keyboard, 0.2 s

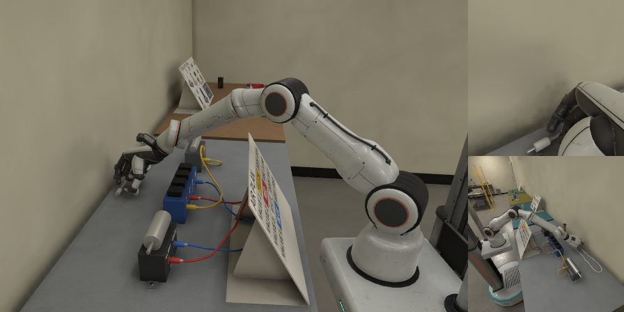R -372 627 1103, -40 85 -34, -64 0 76, 22, tips 24 36 155, 24 97 157, 9 61 105, -14 57 94, -30 56 85. Base. Camera 1509, 1 41 91, 100 -3 0

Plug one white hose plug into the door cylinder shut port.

> s1 x1
